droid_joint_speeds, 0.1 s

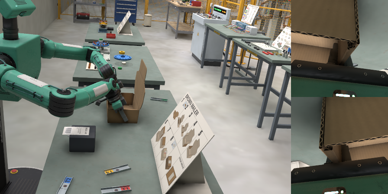R joints 83 27 -92 98 -124 72 -113, 670 -52 28, 48 9 -87, -18 98 0, 10. L joints 76 42 -84 112 49 -85 80, 629 184 35, 50 9 -86, -18 98 0, 10. Torso joints 581. Base. Camera 782 -1588 760, -1 93 -36, 100 4 8

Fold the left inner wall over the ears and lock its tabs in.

[0.00, 0.00, 0.00, -0.01, 0.00, 0.00, 0.00, 0.92, -0.06, -0.02, -0.03, -0.05, -0.07, 0.05, 0.01, 0.92, -0.001, 0.000, 0.000, 0.00]
